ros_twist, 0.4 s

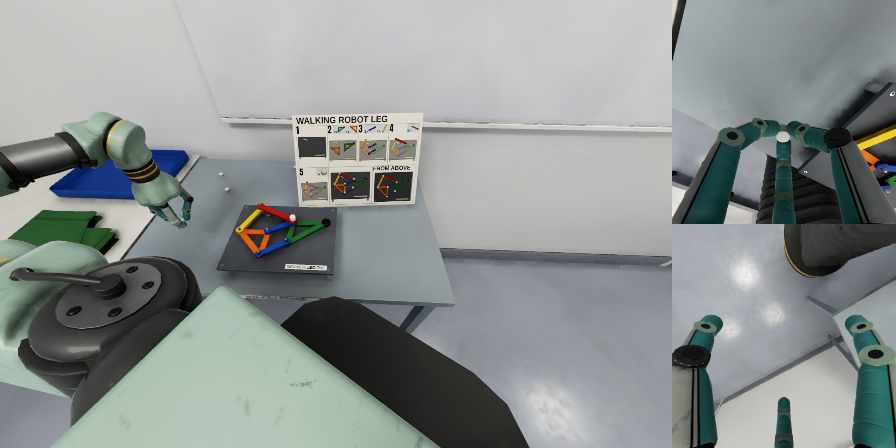R 384 -302 349, 0 0 -100, 56 83 0, 142, tips 0 -82 147, 71 41 147, -71 41 147. L 199 619 123, 0 0 -100, 100 7 0, 11, tips 0 12 146, 12 -7 146, -12 -7 146. Base. Head 33 50. Camera 88 43 582, 54 35 -76, 54 -84 0

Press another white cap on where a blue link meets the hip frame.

right_twist: {linear: {x: 0.000, y: 0.000, z: 0.000}, angular: {x: 0.00, y: 0.00, z: 0.00}}
right_gripper: {position: 0.142}
right_thumb: {thumb_x: 0.000, thumb_y: 0.000, thumb_z: 0.000}
right_index: {index_x: 0.000, index_y: 0.000, index_z: 0.000}
right_middle: {middle_x: 0.000, middle_y: 0.000, middle_z: 0.000}
left_twist: {linear: {x: 0.154, y: -0.226, z: -0.001}, angular: {x: 0.00, y: 0.00, z: 0.00}}
left_gripper: {position: 0.000}
left_thumb: {thumb_x: 0.000, thumb_y: 0.000, thumb_z: 0.000}
left_index: {index_x: 0.000, index_y: 0.000, index_z: 0.000}
left_middle: {middle_x: 0.000, middle_y: 0.000, middle_z: 0.000}
cmd_vel: {linear: {x: 0.000, y: 0.000}, angular: {z: 0.000}}
head: {pan: 0.00, tilt: 0.00}
